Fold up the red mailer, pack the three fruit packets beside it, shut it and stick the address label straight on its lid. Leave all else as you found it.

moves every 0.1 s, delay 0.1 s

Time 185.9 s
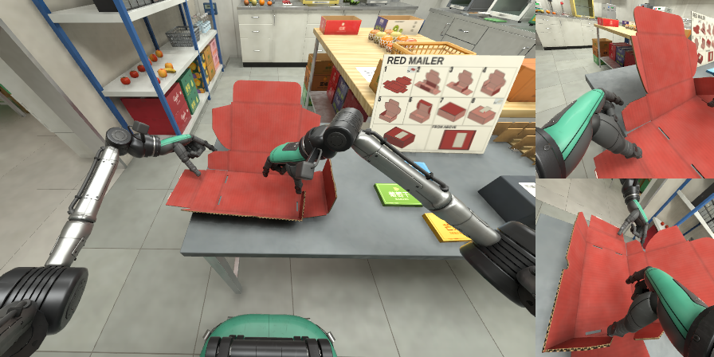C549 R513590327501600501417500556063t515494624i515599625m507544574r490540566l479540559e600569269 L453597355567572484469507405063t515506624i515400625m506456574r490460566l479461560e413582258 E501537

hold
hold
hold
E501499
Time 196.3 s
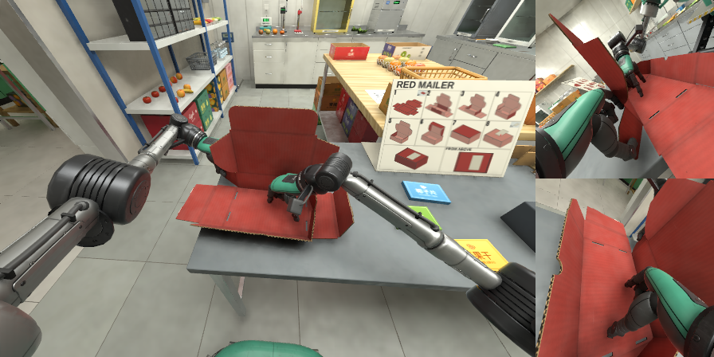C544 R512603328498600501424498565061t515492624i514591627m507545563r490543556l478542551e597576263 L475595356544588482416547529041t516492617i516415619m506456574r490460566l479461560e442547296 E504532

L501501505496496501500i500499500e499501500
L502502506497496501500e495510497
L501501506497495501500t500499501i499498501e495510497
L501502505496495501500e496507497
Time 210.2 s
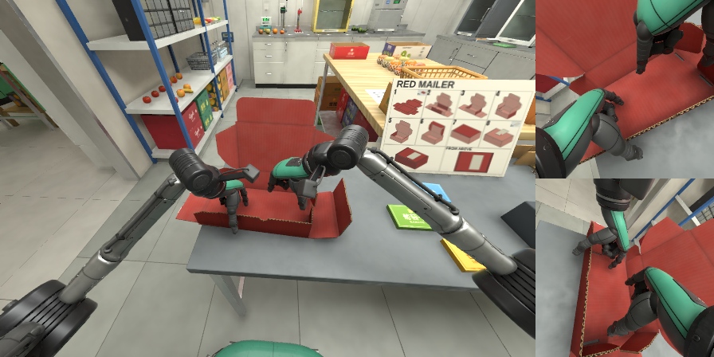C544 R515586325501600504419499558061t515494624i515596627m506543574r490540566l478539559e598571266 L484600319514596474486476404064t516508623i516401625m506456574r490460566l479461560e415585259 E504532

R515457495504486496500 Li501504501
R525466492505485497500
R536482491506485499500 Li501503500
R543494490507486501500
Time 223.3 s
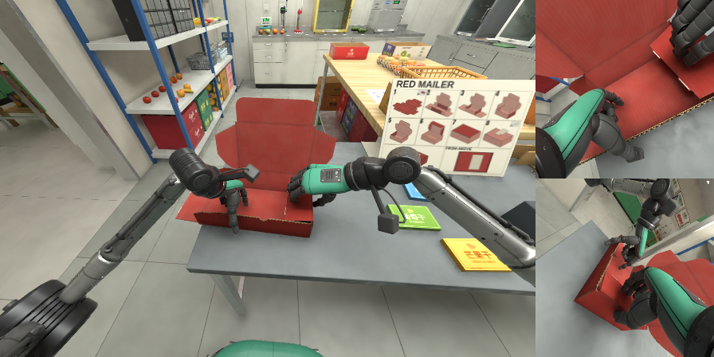C544 R528588321488595528402483515038t515520624i520574625m504573625r488573621l472575609e613570251 L484600320514596475486476404065t518509623i515402625m506456574r490460566l479461560e415585260 E504532

R501516503t500505500i501500501m500499500r500496500l500496500
Rt501509499i501498500m500498499 L500518498
Rt501511498i501497500m500497499
R501516503t501508498i501497500
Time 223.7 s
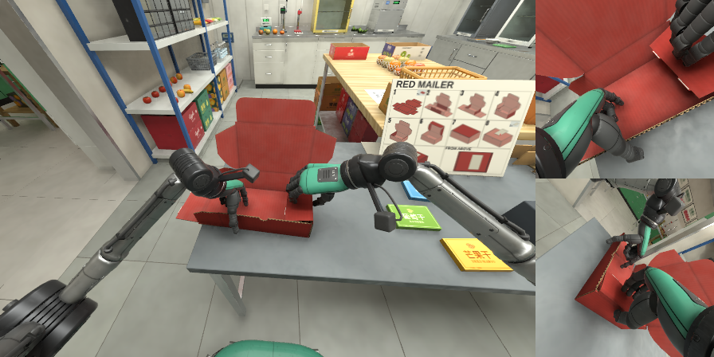C544 R528588322491595528402487515036t515522625i520574625m504572625r488570622l472572609e612570252 L484600320514596475486477404065t518509623i515401625m506456574r490460566l479461560e415586260 E504532

Rr500499500l500499500
Rt501506499
hold
Rt501507499
hold
hold
Rt501506499
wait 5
R501514503498500497500
R501512503498500498500
R501511503498499499500
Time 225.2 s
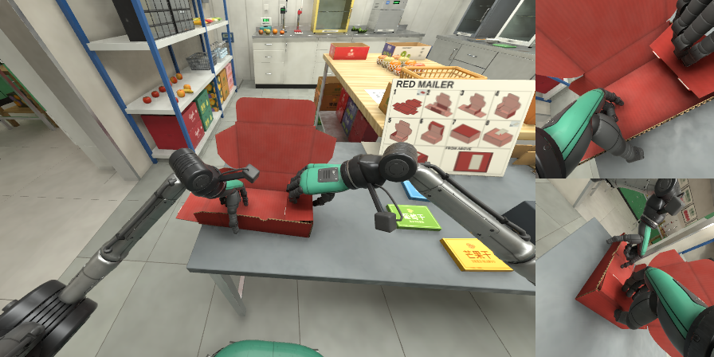C544 R528588321491595528402487515035t515522624i519575624m504570624r488568621l472571609e612570252 L484600320514596475486477404065t518509623i515401625m506456574r490460566l479461560e415586260 E504532

R501509503498499500500 Li501507502
R502509503499500500500
R503509502499500500500i501497500
R504510502499500500500
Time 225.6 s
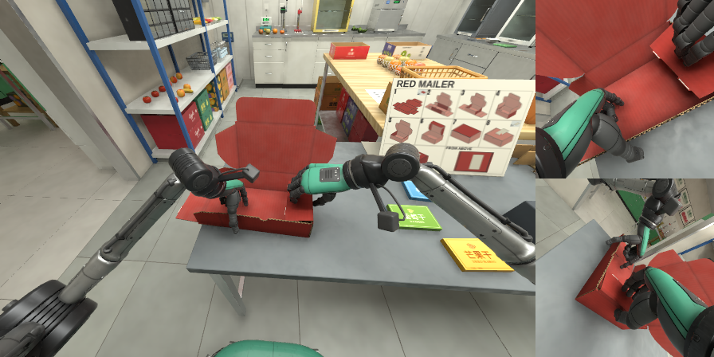C544 R528588321489595528402484514035t515523624i520575625m504570624r488568621l472571609e613570251 L484600320514596475486477404065t518509623i515402626m506456574r490460566l479461560e415585260 E504532

R505510502499500501500i501496500 Li501506501
R506510502499500501500i501495500 Li501505501
R506510502499500501500t501506499i501494500 Li501504501
R506510502t501506499i501492499
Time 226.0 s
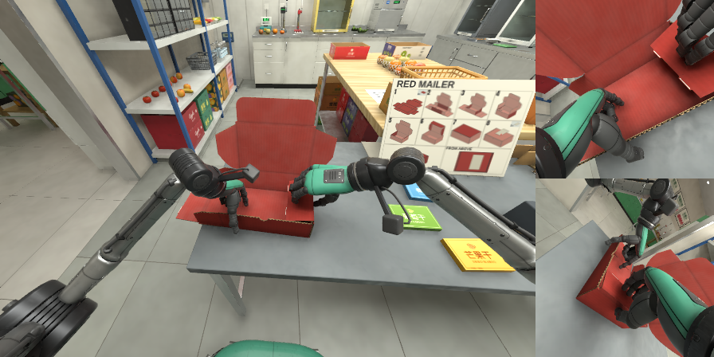C544 R529588321486595528403481514035t515525624i520577625m504572625r488568621l472571609e614570248 L484600320514596475486477404065t518509623i516402626m506456574r490460566l479461560e415585260 E504532

R507510502499500500500 Li500504500
R507510502499500501500t501505499 Li500503500
R507510502499500501500t501505499i501489499m501493499 L500518497491500502500i500503500
R507511502499500500500t500499500i501491499m501494499
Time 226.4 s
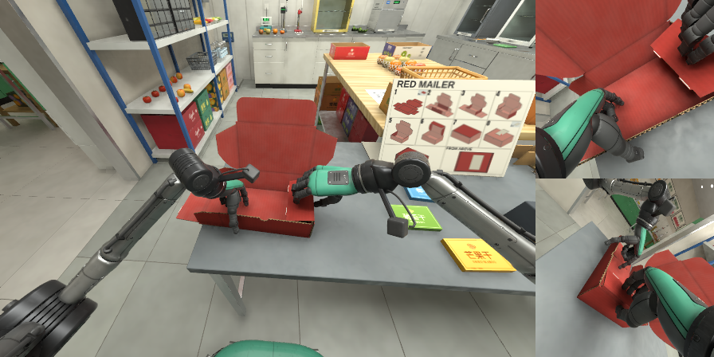C544 R530589321483594529403478514034t515529623i520580625m503576625r488568621l472571609e616570246 L484600320514596475486477404065t518509623i516401626m506456574r490460566l479461560e415585260 E504532

R507511502499500500500 Li500504501
L500518498i500505501
Li499506502
R505510502498500498500
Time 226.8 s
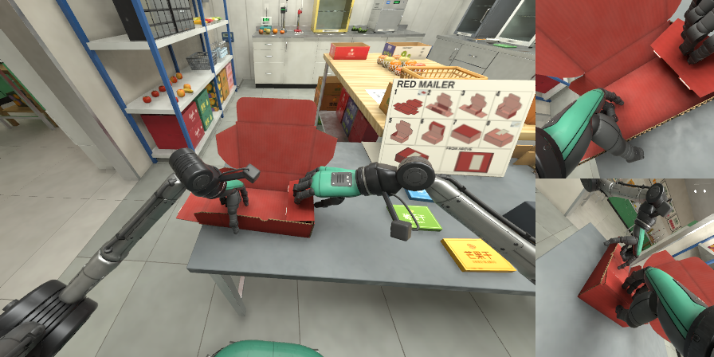C544 R531589321479593530404474514036t515529623i521581626m504578626r488568621l472571609e616570244 L485600319514596475486477404065t518509623i516401625m506456574r490460566l479461560e415585260 E504532

R501502503500500500500 Li499507502
hold
Rm500493499 Li500505501
hold
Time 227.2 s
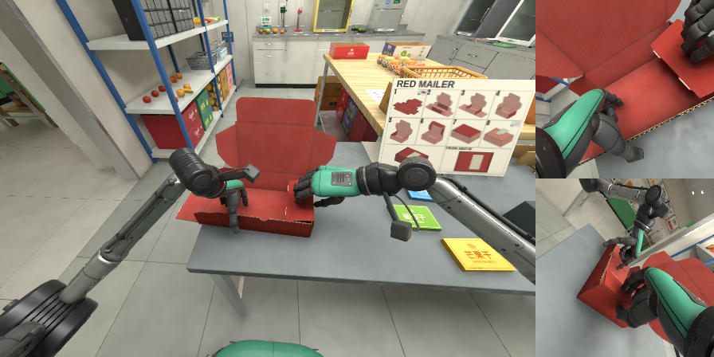C544 R531588321478593531405473514032t515529623i521578625m504574625r488568621l472571609e616570244 L484600320514596475486477404065t517509623i515402626m506456574r490460566l479461560e415585260 E504532

Li501503500
Rt500492501i500495500m500499500r500505500l500505500 Li501502500
Ri500494500 Li500501500
Rt500494501i500493500
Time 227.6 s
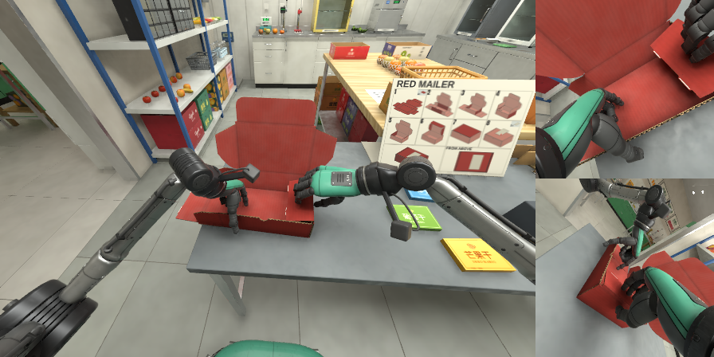C544 R531588321478593531405473514033t515527623i521577625m504573625r488569621l472571609e616570244 L484600320514596475486477404065t517509623i515402626m506456574r490460566l479461560e415585260 E504532

Ri500492500
Ri500491499 Li500502500
R502506503498500499500i500490499
R504510503498500498500i500490499
R506512503498500497500i500489498 Li500503501
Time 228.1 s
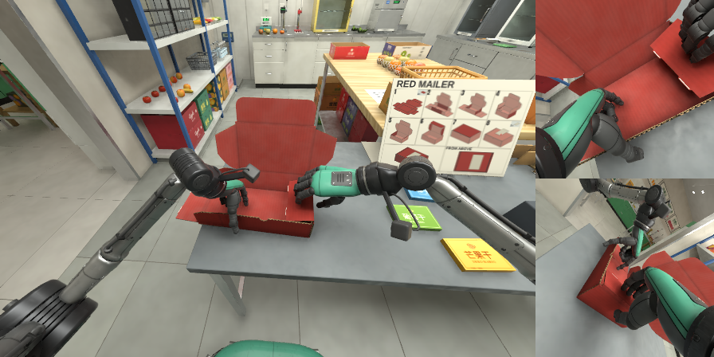C544 R531588321478593530405473514039t515521624i521577626m504573625r488573621l472575609e616570244 L484600320514596475486476404065t517509623i515401625m506456574r490460566l479461560e415585260 E504532

R505512503498500497500i500488498 Li500504501
Ri500486498 Li500505502
Ri500484497 Li500506502
Ri500483497m501497500 Li500507501
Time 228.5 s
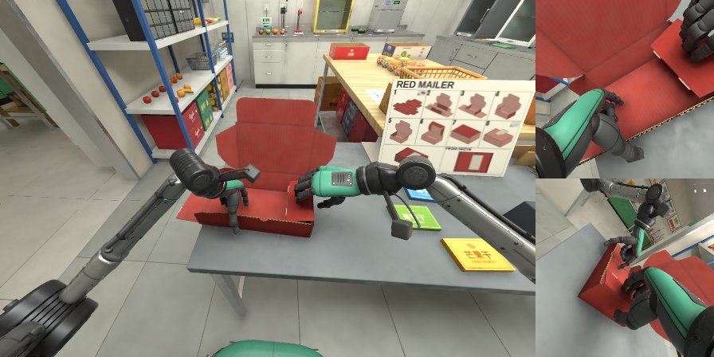C544 R532589321479593530404474514040t515521624i521578626m504574625r488573621l472575609e616570244 L485600320514596475486476404065t517509623i516401625m506456574r490460566l479461560e415586260 E504532

Ri500482497 Li500506501
Ri500481496m501497500 Li500505501
Rm501496500
Ri500480496
Ri500479496m501496501
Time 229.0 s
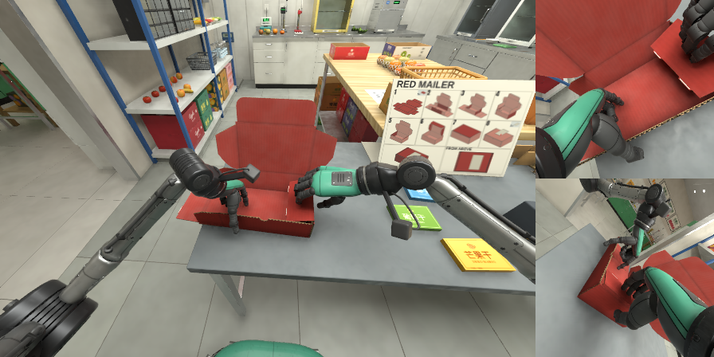C544 R531589321479593530404474514039t515521624i521577626m504574625r488573621l472575609e616570244 L485600320514596475486477404065t518509623i516401626m506456574r490460566l479461560e415585260 E504532

Ri500479496
Ri500478495
Ri500478495
Ri500478495 Li500504501
Ri500477494m500497500
hold
Ri499476494 Li499503500
hold
Ri499475493m500498500 Li499502500
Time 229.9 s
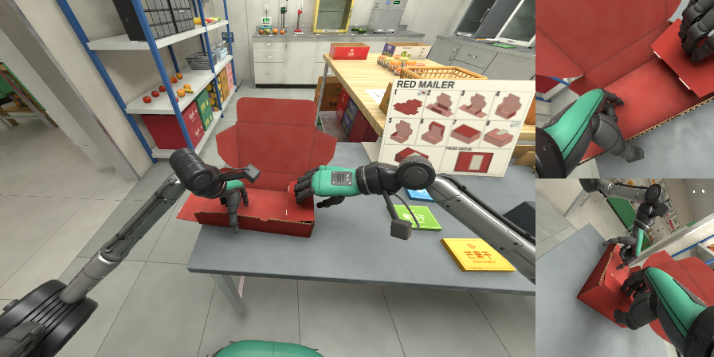C544 R531588321479593530405474514037t515521624i521575626m504572625r488573621l472575609e616570244 L485600320514596475486477404065t518509623i516401626m506456574r490460566l479461560e416585260 E504532

hold
Ri500475493 Li499503501
Ri500474493 Li499504501
hold
hold
Ri500473492m501499500
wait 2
Ri499472492
R504512503498500495500
R501512503498500494500i499471491m500500499
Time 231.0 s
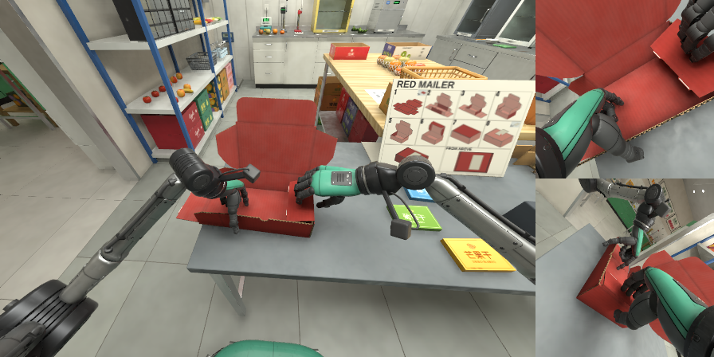C544 R531588321479593530405474514037t515521624i521574626m504572625r488573621l472575609e616570244 L485600320514596475486477404065t518509623i515401626m506456574r490460566l479461560e416586260 E504532

R499512505498500494500i500472491
R499512505497500494500m499501500
R499513505498500493500
R500513504498500494500i500479493
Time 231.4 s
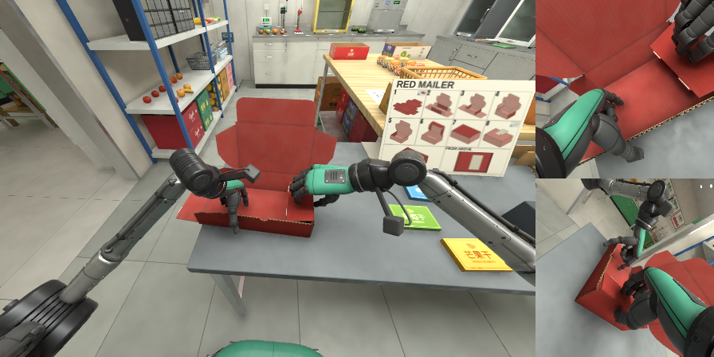C544 R529588321483594529403478514034t515521624i521567624m504572625r488573621l472575609e615570248 L485600320514596475486477404065t518509623i515401625m506456574r490460566l479461560e416586260 E504532

R501513504498500495500i500482494
Ri500484495
Rt500504500i501486496
Rt500505500i501488497 Li500505501
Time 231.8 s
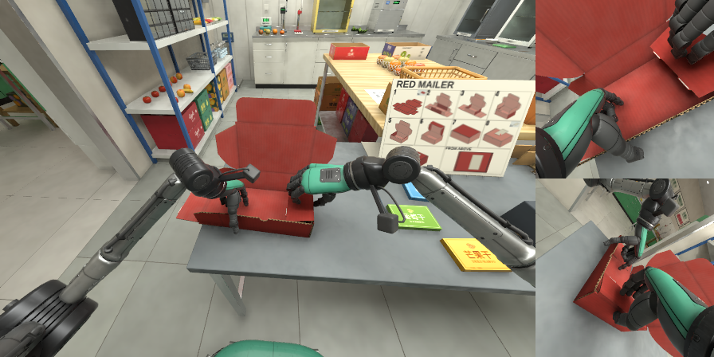C544 R528588322486595529403481515035t515518625i521564623m504572625r488573621l472575609e613571250 L485600320514596475486477404065t517509623i515401625m506456574r490460566l479461560e415586260 E504532

Ri501490498
R504514502t500506500i500491499
Ri500492499
Rt499506499i500494499
Rt499506499i500495500
Rt499506499i500496500
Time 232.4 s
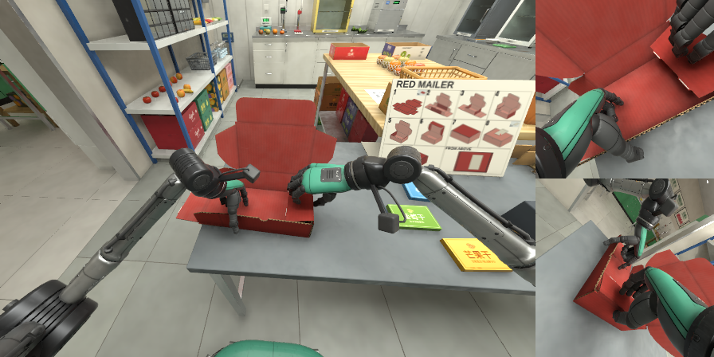C544 R528588322486595529403481515034t516520625i522565624m504572625r488573621l472575609e613570250 L484600320514596475486477404065t517509623i515401625m506456574r490460566l479461560e415586260 E504532

Rt499506499i500497500
Ri500498500 L499517498i501505501
Ri500499501 L499513497
Ri501500501 L499509497i501506501
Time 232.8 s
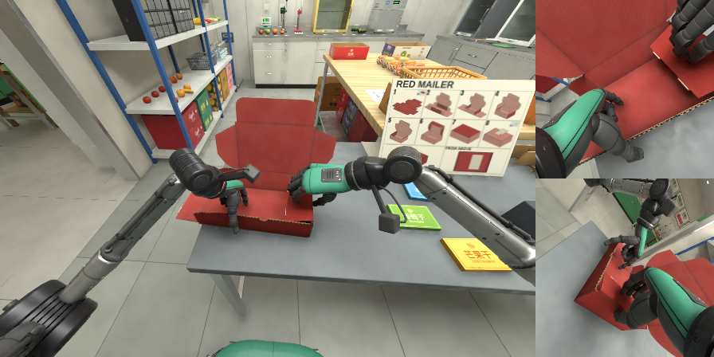C544 R528588321486595528403481515033t515521625i521567624m504572625r488573621l472575609e613570250 L484600319514596474486476404066t517509623i515400625m506456574r490460566l479461560e415585260 E504532

Rt500505499i501501501 L500506497t498501501
Ri501502501 L500502497t498503500i500509502
Ri501503501 L499498495t498503500i500511503
Ri501503502 L498494495
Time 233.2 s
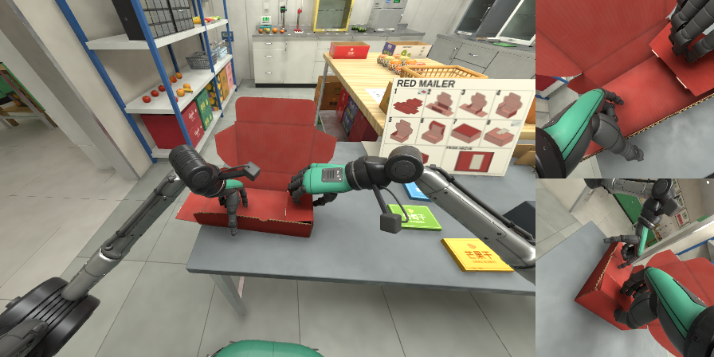C544 R528588321486595528403481514033t515522624i521568624m504572625r488573621l472575609e613570249 L484599317513595470486472405066t516511623i516402626m506456574r490460566l479461560e416585260 E504532

Ri501503502 L497491497i499498500
Rt499503499i501503501 L496488499499500498500i499489497
L490484503500499492500i500488497
L485480507501498488500
